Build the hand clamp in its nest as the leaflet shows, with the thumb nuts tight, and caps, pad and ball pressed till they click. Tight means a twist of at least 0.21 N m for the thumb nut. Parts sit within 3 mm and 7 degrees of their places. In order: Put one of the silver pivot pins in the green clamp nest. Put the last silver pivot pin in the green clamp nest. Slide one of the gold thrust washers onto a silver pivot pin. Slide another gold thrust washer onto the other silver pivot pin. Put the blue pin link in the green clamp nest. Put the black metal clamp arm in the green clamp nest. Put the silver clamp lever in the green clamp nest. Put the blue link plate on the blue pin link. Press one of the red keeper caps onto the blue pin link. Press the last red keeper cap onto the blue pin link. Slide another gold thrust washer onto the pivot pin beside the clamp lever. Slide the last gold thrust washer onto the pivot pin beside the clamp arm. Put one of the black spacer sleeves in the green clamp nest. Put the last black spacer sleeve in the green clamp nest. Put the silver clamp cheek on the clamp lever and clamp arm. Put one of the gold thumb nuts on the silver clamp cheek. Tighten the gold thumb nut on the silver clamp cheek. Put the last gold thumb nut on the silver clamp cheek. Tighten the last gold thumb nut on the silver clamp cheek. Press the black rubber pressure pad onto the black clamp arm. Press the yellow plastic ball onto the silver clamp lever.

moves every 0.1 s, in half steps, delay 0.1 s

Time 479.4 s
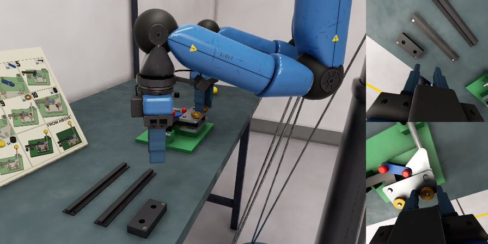C521 R519573467501600500550500587043e596527483 L490566374500600500483500599032e567526388

R500500500500440500500
R500500500500440500500
R501500502500440500500
R500500500500440500500
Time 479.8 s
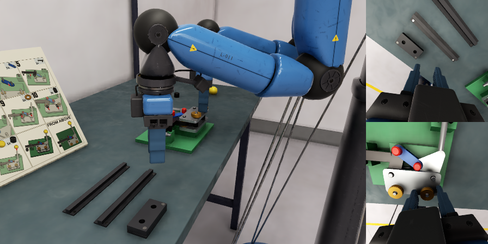C521 R519573467501600500505500600043e596527483 L490566374500600500483500599032e567526388

R500500500500440500500
R500500500500440500500
R500500500500440500500
R500500500500440500500
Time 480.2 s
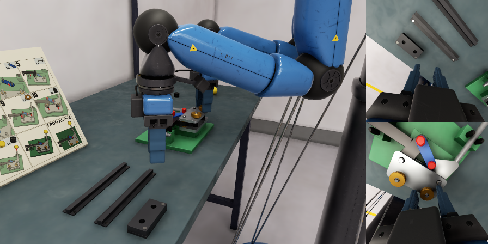C521 R519573467501600500460500592043e596527483 L490566374500600500483500599032e567526388

R500498500498440501500
R500498500497452499500
R500500500500476500500
hold
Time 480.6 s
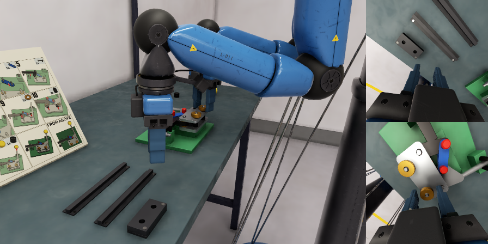C521 R519573467501600499428501570043e596528483 L490566374500600500483500599032e567526388

R502500499
R502500499500500500500
hold
hold
hold
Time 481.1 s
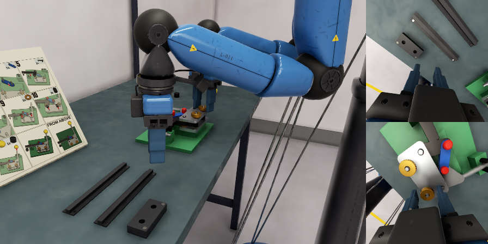C521 R519573467500600500428500569043e596528483 L490566374500600500483500599032e567526388

R500498500500500500497
R500498500500500500497
hold
R500500500500500500497
hold
R500500500500500500497
hold
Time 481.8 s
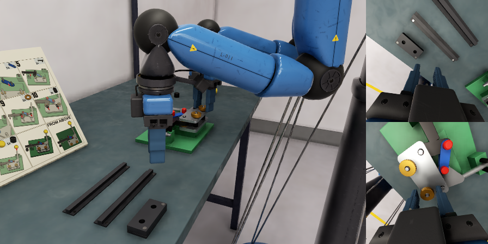C521 R519573467500600500428500569040e596528483 L490566374500600500483500599032e567526388

R500500500500500500497
hold
R500500500500500500497
hold
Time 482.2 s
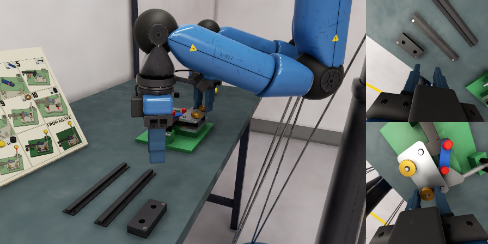C521 R519573467500600500428500569034e596528483 L490566374500600500483500599032e567526388

R500498500500500500497
hold
R500500500500500500497
hold
R500500500500500500497
R500500500500500500497
R500500500500500500497
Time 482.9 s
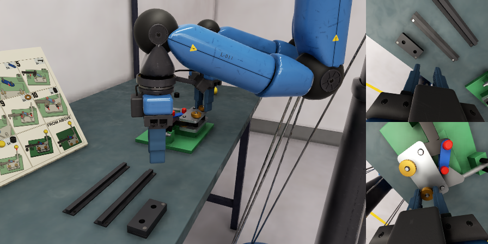C521 R519573467500600500428500569028e596527483 L490566374500600500483500599032e567526388

R500500500500500500497
R500500500500500500497
R500500500500500500497
R500500500500500500497
R500500500500500500497
R500500500500500500497
R500500500500500500497
R500500500500500500497
R500500500500500500497
R500500500500500500497
R500500500500500500497
R500500500500500500497
R500500500500500500497
R500500500500500500497
hold
R500500500500500500497
hold
R500500500500516500500
R500500500500546500500
R500500500500568500497
R500500500500578500497
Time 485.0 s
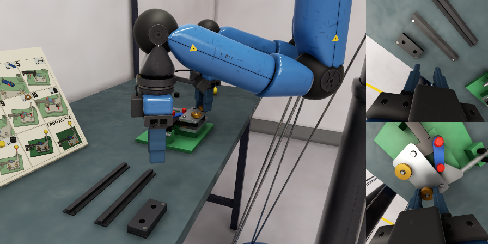C521 R519573467500600500445500584028e596528483 L490566374500600500483500599032e567526388

R500500500502578499500
R500500500502578499500
R500500500500578500500
R500500500500578500500
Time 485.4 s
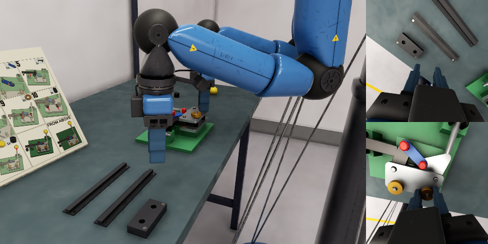C521 R519573467501600500502500600028e596527483 L490566374500600500483500599032e567526388

R500500500500578500500
R500500500502578499500
R500500500502578499500
R500500500500580500500
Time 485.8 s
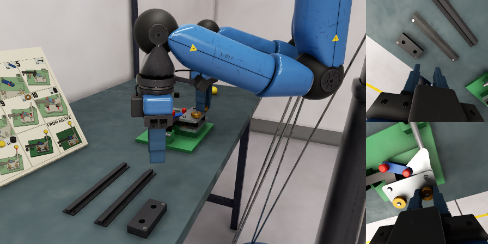C521 R519573467501600500558499582028e596527483 L490566374500600500483500599032e567526388

R500500500500500500500
hold
hold
hold
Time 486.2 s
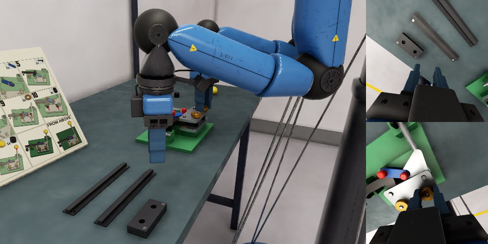C521 R519573467501600500563499578029e596527483 L490566374500600500483500599032e567526388

hold
R500500500500500500514
hold
hold
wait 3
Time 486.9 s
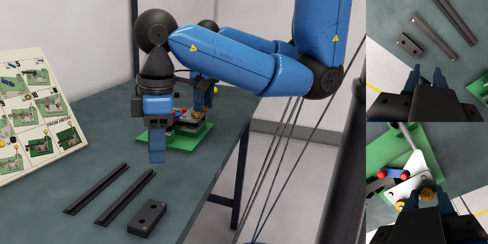C521 R519573467501600500563500578042e596527483 L490566374500600500483500599032e567526388

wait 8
R500500500500494500500
R500500500500472500500
R500498500500450500500
R500498500500440500500
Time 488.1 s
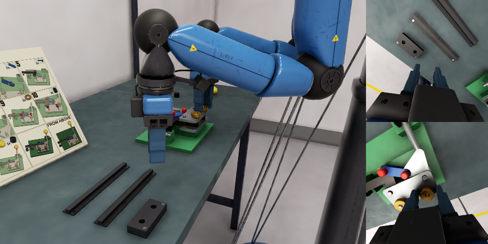C521 R519573467501600500556499583042e596527483 L490566374500600500483500599032e567526388

R502500499500440500500
R502500499500440500500
R501500502498440501500
R501500502498440501500
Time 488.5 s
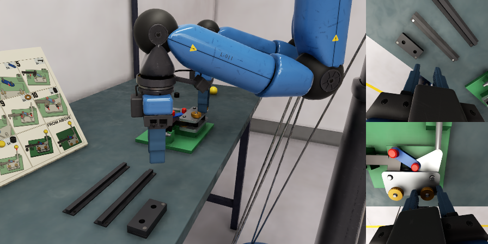C521 R519573467501600500513500599042e596527483 L490566374500600500483500599032e567526388

R500500500500440500500
R500500500500446500500
R500500500500468500500
hold
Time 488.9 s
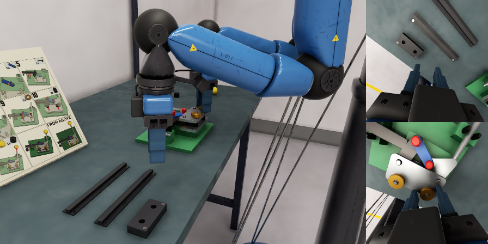C521 R519573467501600500469500595042e596528483 L490566374500600500483500599032e567526388

hold
R500498500500500500500
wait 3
R500500500500500500497
R500500500500500500497
hold
R500500500500500500497
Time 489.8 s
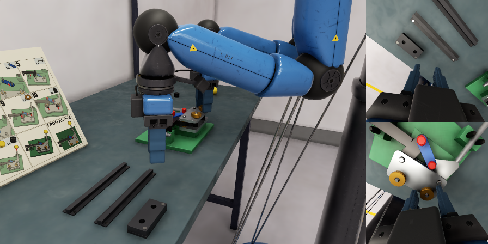C521 R519573467501600500464500593042e596528483 L490566374500600500483500599032e567526388

hold
R500500500500500500497
hold
R502500499500500500497
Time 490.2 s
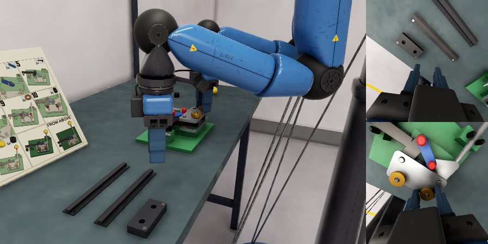C521 R519573467501600500464500593036e596528483 L490566374500600500483500599032e567526388

hold
R500498500500500500497
hold
R500500500500500500497
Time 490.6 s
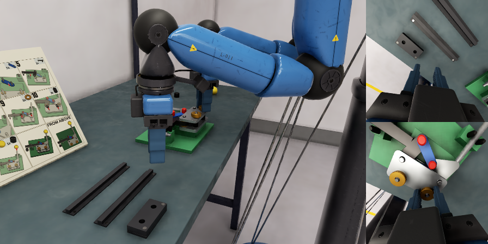C521 R519573467501600500464500593030e596528483 L490566374500600500483500599032e567526388

hold
R500500500500500500497
hold
R500500500500500500497
R500500500500500500497
R500500500500500500497
R500500500500500500497
R500500500500500500497
R500500500500500500497
R500500500500500500497
R500500500500500500497
R500500500500500500497
R500500500500500500497
R500500500500500500497
R500500500500500500497
R500500500500500500497
R500500500500500500497
R500500500500500500497
R500500500500500500497
R500500500500500500497
R500500500500500500497
R500500500500500500497
R500500500500500500497
R500500500500502500497
R500500500500510500497
R500500500500518500500
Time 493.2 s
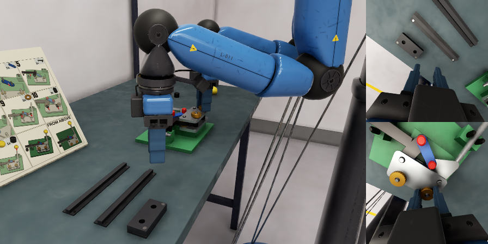C521 R519573467501600500466500594029e596528483 L490566374500600500483500599032e567526388

R500500500500520500497
R500500500500520500497
R500500500500522500497
R501500502500522500497
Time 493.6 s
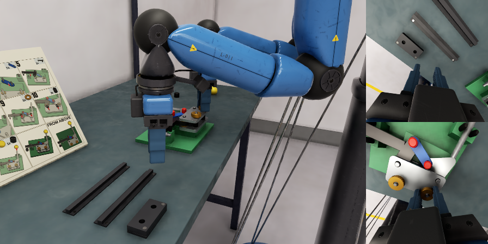C521 R519573467501600500481500598028e596528483 L490566374500600500483500599032e567526388

R501500502500522500500
R500500500500522500500
R500500500500494500500
R500500500500486500500
